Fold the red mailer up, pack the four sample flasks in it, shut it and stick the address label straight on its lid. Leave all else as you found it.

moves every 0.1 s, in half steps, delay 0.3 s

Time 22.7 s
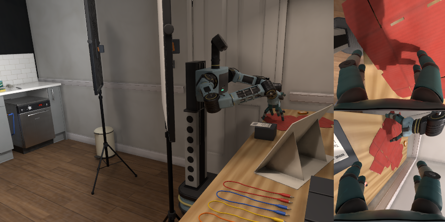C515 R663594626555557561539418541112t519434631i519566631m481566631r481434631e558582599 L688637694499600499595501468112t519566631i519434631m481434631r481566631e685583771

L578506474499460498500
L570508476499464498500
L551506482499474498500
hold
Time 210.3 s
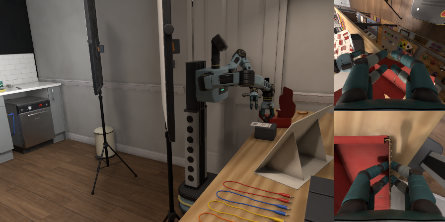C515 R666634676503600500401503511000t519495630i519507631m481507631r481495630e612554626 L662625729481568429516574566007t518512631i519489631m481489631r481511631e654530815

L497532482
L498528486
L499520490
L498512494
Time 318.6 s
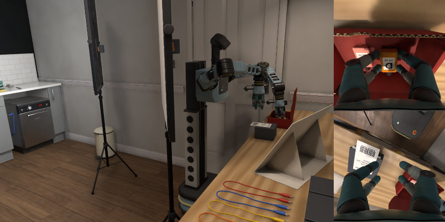C515 R640602648500600501514499599042t519471630i519529631m481529631r481471631e576535605 L697635689511599493550500586032t519523631i519474631m481475631r481524631e687555765

hold
hold
hold
hold
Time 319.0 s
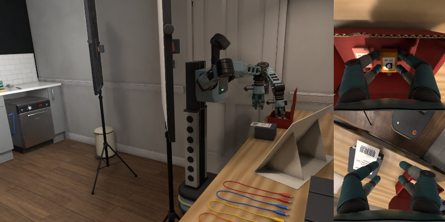C515 R640602648500600501514499599042t519471630i519529631m481529631r481471631e576535605 L697635689511599493550500586032t519523631i519474631m481475631r481524631e687555765

Lt500489497i500519494r500482494
Lt500495499i500509498m500510498r500491498
Lt500501500i500499500m500499500r500501500
Lt500502500i500498500m500497500r500502500
Lt500504500i500496500m500496500r500504500
Lt500504500i500496500m500496500r500504500
Lm500498500
Lt500503500i500499500
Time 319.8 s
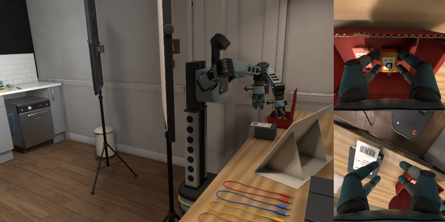C515 R640602648500600501514499599042t519471630i519529631m481529631r481471631e576535605 L697635689511599493550500586037t519525631i519472631m481473631r481526631e687555765

hold
Li500501500r500501500
hold
L498490501
L497472503
L495454505
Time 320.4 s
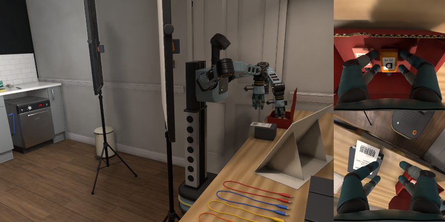C515 R640602648500600501514499599042t519471630i519529631m481529631r481471631e576535605 L697635689511599493550500586044t519530631i519470631m481470631r481529631e687555765

L495440505
L493430504
L493418504
L490416506502502500500
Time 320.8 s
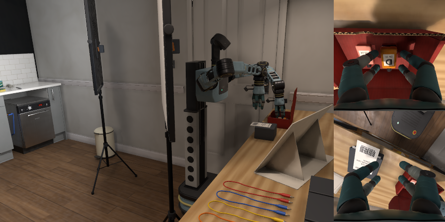C515 R640602648500600501514499599042t519471630i519529631m481529631r481471631e576535605 L697630689512599493551500586044t519530631i519470631m481470631r481530631e687553766

L488420507502506500500
L484430512503514503500
L482440520505522505500
L481450532507530506500
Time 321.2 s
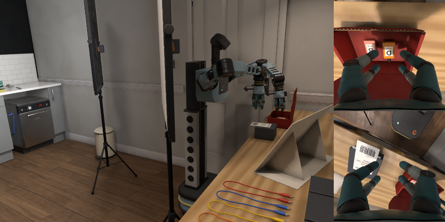C515 R640602648500600501514499599042t519471630i519529631m481529631r481471631e576535605 L696617690512599493551500586044t519530631i519470631m481470631r481530631e686548769

L478456546509532506500
L474464559509534506500
L470470569507532506500e488492555
L467476572507530506500e485496560
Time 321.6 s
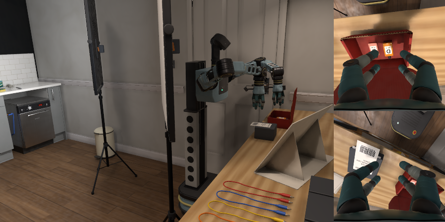C515 R640602648500600501514499599042t519471630i519529631m481529631r481471631e576535605 L692606695508600494564499577044t519530631i519470631m481470631r481530631e685545774

L466482574507528506500
L467488572507524506500
L472492567507522506500
L479496550505516505500
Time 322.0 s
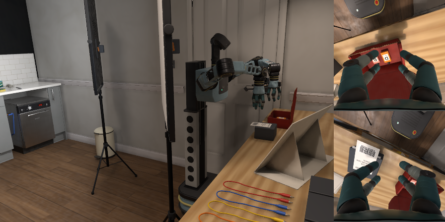C515 R640602648500600501514499599042t519471630i519529631m481529631r481471631e576535605 L687602706504600497576499565044t519530631i519470631m481470631r481530631e682544785

L486498529
hold
hold
hold
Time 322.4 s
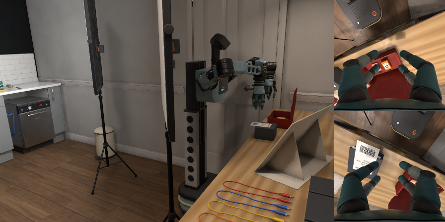C515 R640602648500600501514499599042t519471630i519529631m481529631r481471631e576535605 L684601715502600498582500557044t519530631i519470631m481470631r481530631e680546792

E498500
E487497
E467493
E440487
E413482
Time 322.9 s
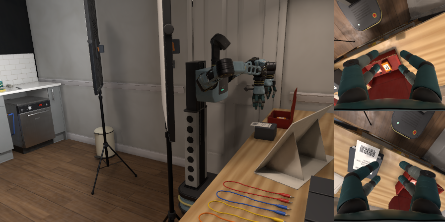C515 R640602648500600501514499599042t519471630i519529631m481529631r481471631e576535605 L683601716501600499583500556044t519530631i519470631m481470631r481530631e680546793

E387476
E365472
E347468
E334466
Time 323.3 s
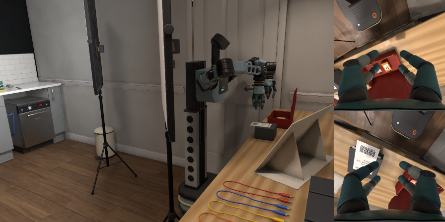C515 R640602648500600501514499599042t519471630i519529631m481529631r481471631e576535605 L683601716501600499583500556044t519530631i519470631m481470631r481530631e680546793

E327464
E325463
E329464
E339466
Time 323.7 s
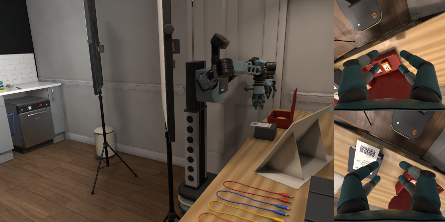C515 R640602648500600501514499599042t519471630i519529631m481529631r481471631e576535605 L683601716501600499583500556044t519530631i519470631m481470631r481530631e680546793

E354470
E374474
E397479
E425484
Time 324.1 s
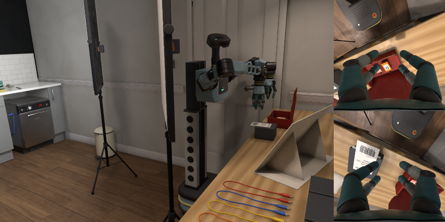C515 R640602648500600501514499599042t519471630i519529631m481529631r481471631e576535605 L683601716501600499583500556044t519530631i519470631m481470631r481530631e680546793

E454490
hold
hold
hold
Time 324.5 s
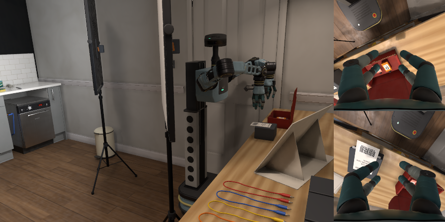C515 R640602648500600501514499599042t519471630i519529631m481529631r481471631e576535605 L683601716501600499583500556044t519530631i519470631m481470631r481530631e680546793

hold
hold
hold
R508500518500502500500 L495500497500498500500
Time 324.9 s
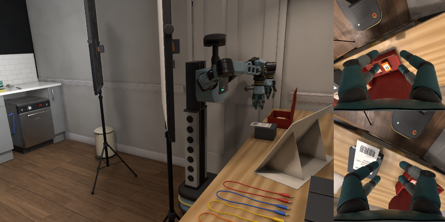C515 R640602648500600501514499599042t519471630i519529631m481529631r481471631e576535605 L683601716501600499583500556044t519530631i519470631m481470631r481530631e680546793

R520500535 L492500494500494500500
R534500556500504500500 L489500491500490500500
R542500568500506500500 L486500490500488500500
R546498580500508500500e573484547 L484498489500488500500
R547498583499508498500e574484555 L483498487500486500500
R548496585501508497500e573488560 L480498486500486500500
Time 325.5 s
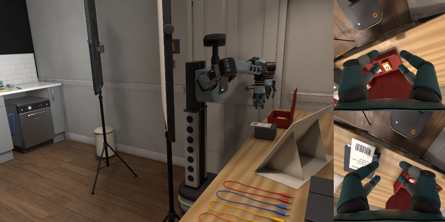C515 R644602654500600500516500599042t519471630i519529631m481529631r481471631e584534609 L682601715501600499581500559044t519530631i519470631m481470631r481530631e680545791

R547498583501506497500e568494559 L480500486500486500500
R542498574502506499500 L483500487500488500500
R533500561 L486500490500490500500
R522500539 L491500492
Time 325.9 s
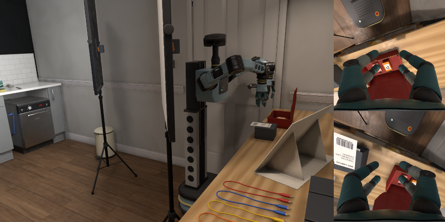C515 R653602667500600500520500598042t519471630i519529631m481529631r481471631e596531619 L680601712501600500576499565044t519530631i519470631m481470631r481530631e681544789

R509500520501502497500
hold
hold
hold
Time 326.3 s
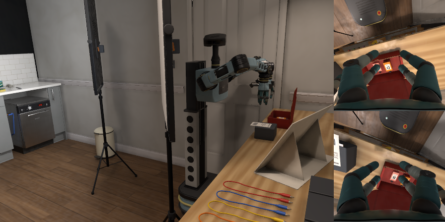C515 R659602677500600500522500598042t519471630i519529631m481529631r481471631e603532625 L678601711501600500572499569044t519530631i519470631m481470631r481530631e681544787

R497498499
B497500500
B489501500
B476502500
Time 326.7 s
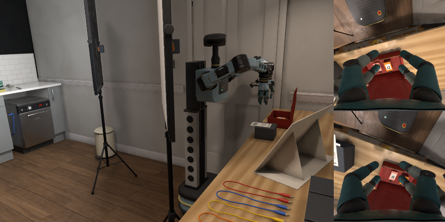C515 R659602677500600501523499597042t519471630i519529631m481529631r481471631e603532625 L678601711501600500572499569044t519530631i519470631m481470631r481530631e681544787

B464503500
B453504500
B445506500
B439506499
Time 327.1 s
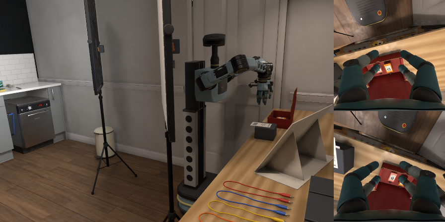C515 R656602679500600501523499597042t519471630i519529631m481529631r481471631e599532628 L675602713501600500572499569044t519530631i519470631m481470631r481530631e677544790

B436506499
B436506500
B438506500
B443505500
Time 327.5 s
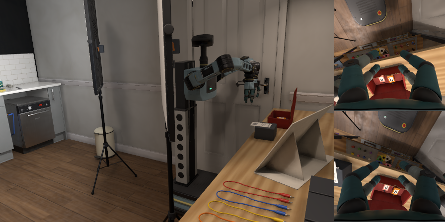C515 R636602694500600501523499597042t519471630i519529631m481529631r481471631e580532642 L656601728501600500572499569044t519530631i519470631m481470631r481530631e659544804

B451504500
B460503500
L501500496500500500500 B471503500
B484502500
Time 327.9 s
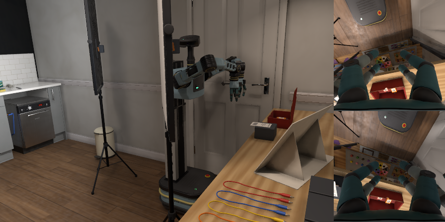C515 R615602710501600500523499597042t519471630i519529631m481529631r481471631e559532658 L634601744501600500572499569044t519530631i519470631m481470631r481530631e638544820

hold
L503502497
hold
hold
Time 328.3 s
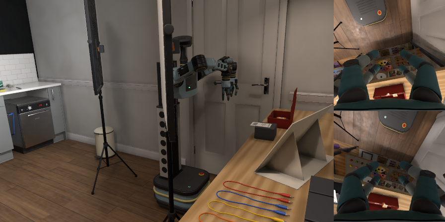C515 R604601718501600500523499597042t519471630i519529631m481529631r481471631e549532666 L623601752502600499572499569044t519530631i519470631m481470631r481530631e627544828

hold
hold
hold
hold
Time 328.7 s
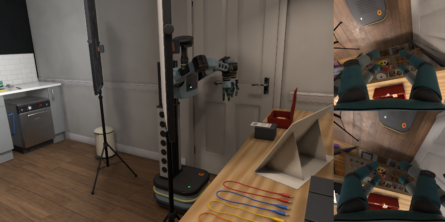C515 R605602718500600501523499597042t519471630i519529631m481529631r481471631e549532666 L624601751501600500572499569044t519530631i519470631m481470631r481530631e627544828

hold
hold
hold
B497500500
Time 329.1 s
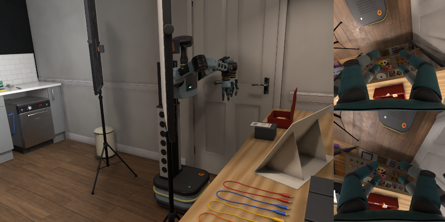C515 R605602718500600501523499597042t519471630i519529631m481529631r481471631e549532666 L624601751501600500572499569044t519530631i519470631m481470631r481530631e627544828

B489500500
B476500500
B462501500
B451501500
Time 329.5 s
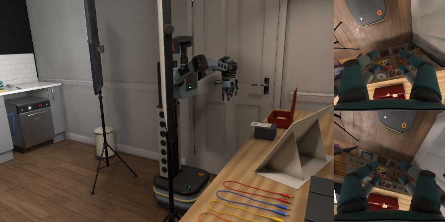C515 R604602718500600501523499597042t519471630i519529631m481529631r481471631e547532667 L624602752501600500572499569044t519530631i519470631m481470631r481530631e626544829

B443501500
B438501501
B438501501
B441501500
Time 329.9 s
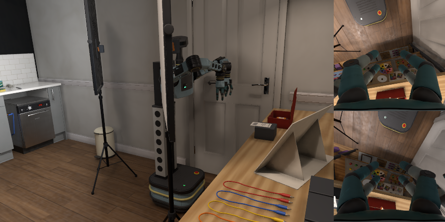C515 R589602728500600501523499597042t519471630i519529631m481529631r481471631e530531677 L608601761501600500572499569044t519530631i519470631m481470631r481530631e609544840

B446501500
B454501500
B466501500
B480500500
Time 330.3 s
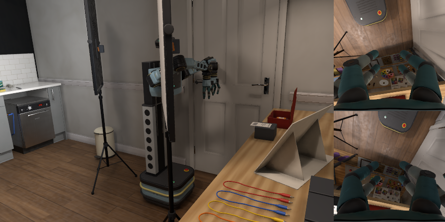C515 R570602741501600500523499597042t519471630i519529631m481529631r481471631e514532688 L589601774501600499572499569044t519530631i519470631m481470631r481530631e592544851

B493500499
B499501493
B500501483
B499502473
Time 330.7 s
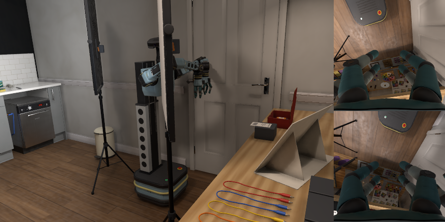C515 R556601749501600500523500597042t519471630i519529631m481529631r481471631e501532697 L575601783502600499572499569044t519530631i519470631m481470631r481530631e580544859

B498503463
B498503453
B498503444
B498504437
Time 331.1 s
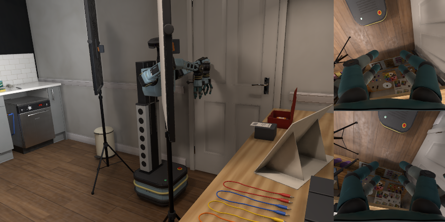C515 R554602744500600501528499596042t519471630i519529631m481529631r481471631e493532696 L576602777501600500576500565044t519530631i519470631m481470631r481530631e584544852

B497505431
B497506426
B497506423
B497505420
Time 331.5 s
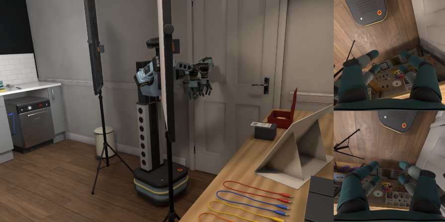C515 R544602733500600501545499589042t519471630i519529631m481529631r481471631e475532695 L570601761501600499586499551044t519530631i519470631m481470631r481530631e592544832

B496505419
B496506420
B497506423
B498505427
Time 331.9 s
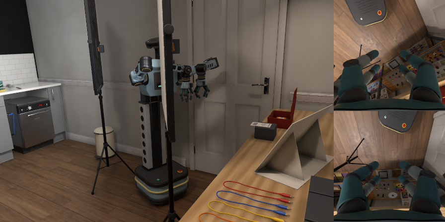C515 R530602722501600500562499579042t519471630i519529631m481529631r481471631e457532698 L561601744501600499595499532044t519530631i519470631m481470631r481530631e597544812

B497505432
B497504437
B498504445
B498503454
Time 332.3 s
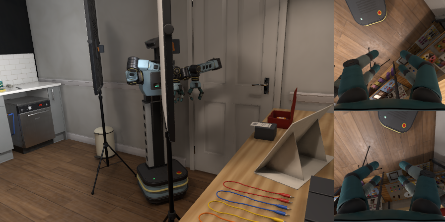C515 R509602712501600500580499560042t519471630i519529631m481529631r481471631e430532710 L545601726501600499600499507044t519530631i519470631m481470631r481530631e596544780

B498503463
B499502473
B500501483
hold
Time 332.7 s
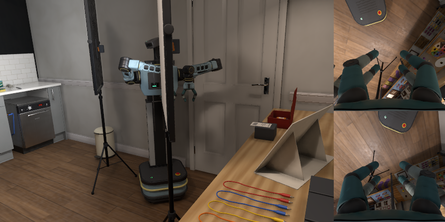C515 R496602710501600500588499548042t519471630i519529631m481529631r481471631e420532717 L534601718501600499600499492044t519530631i519470631m481470631r481530631e594544766

hold
hold
hold
E493498
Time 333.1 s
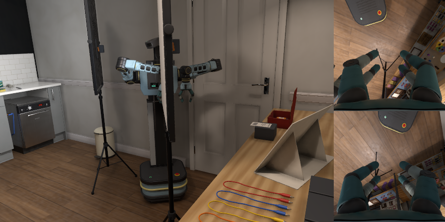C515 R491602709501600500590499543042t519471630i519529631m481529631r481471631e416532720 L530601715500600499599499487044t519530631i519470631m481470631r481530631e592544760

E477492
E464488
E465488
hold
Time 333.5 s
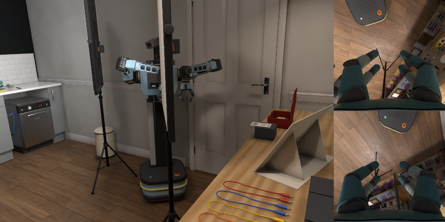C515 R492602709501600500590499543042t519471630i519529631m481529631r481471631e416532720 L530601715500600499599499487044t519530631i519470631m481470631r481530631e592544760

hold
hold
hold
hold
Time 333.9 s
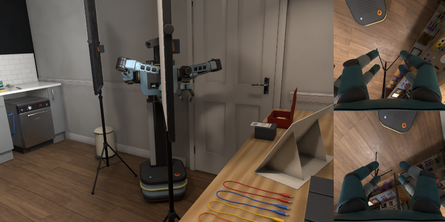C515 R492602709501600500590499543042t519471630i519529631m481529631r481471631e416532720 L530601715500600499599499487044t519530631i519470631m481470631r481530631e592544760

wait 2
E508503
E527509
E556517
E588526
E617535
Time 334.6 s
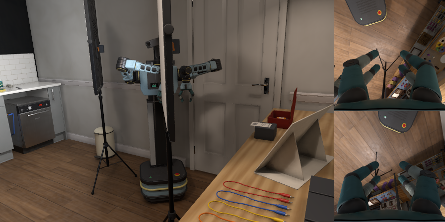C515 R492602709501600500590499543042t519471630i519529631m481529631r481471631e416532720 L530601715500600499599499487044t519530631i519470631m481470631r481530631e592544760

E639542
E654546
E659548
E656547
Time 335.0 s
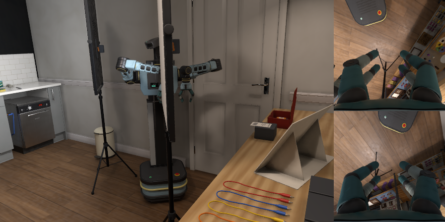C515 R492602709501600500590499543042t519471630i519529631m481529631r481471631e416532720 L530601715500600499599499487044t519530631i519470631m481470631r481530631e592544760

E644543
E623537
E595528
E562519
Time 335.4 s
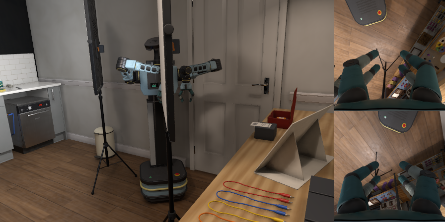C515 R492602709501600500590499543042t519471630i519529631m481529631r481471631e416532720 L530601715500600499599499487044t519530631i519470631m481470631r481530631e592544760

hold
hold
hold
hold
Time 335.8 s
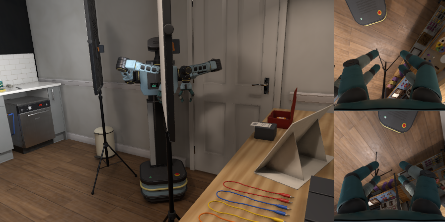C515 R492602709501600500590499543042t519471630i519529631m481529631r481471631e416532720 L530601715500600499599499487044t519530631i519470631m481470631r481530631e592544760

hold
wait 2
B501499503
B502497514
B504495529
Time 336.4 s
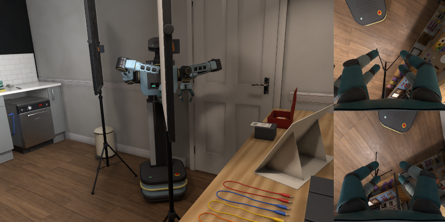C515 R492602709501600500590499543042t519471630i519529631m481529631r481471631e416532720 L530601715500600499599499487044t519530631i519470631m481470631r481530631e592544760

B506492543
B508490554
B509488563
B511487569
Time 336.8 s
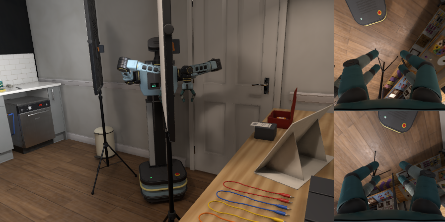C515 R497602709501600500587499550042t519471630i519529631m481529631r481471631e421532714 L535601718501600499600499495044t519530631i519470631m481470631r481530631e593544767

B511487573
B511487574
B511487571
B510488565
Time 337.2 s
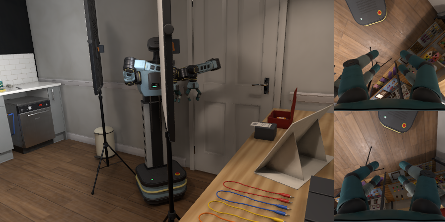C515 R510602709501600500577499564042t519471630i519529631m481529631r481471631e431532703 L545601725501600499599499512044t519530631i519470631m481470631r481530631e594544781

B508490556
B507492546
B505494533
B502496518
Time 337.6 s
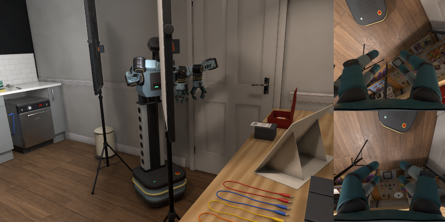C515 R525602714501600500560499580042t519471630i519529631m481529631r481471631e453532689 L557601737501600499594499534044t519530631i519470631m481470631r481530631e591544805

B500497507
B498493504
B496486508
B494477514
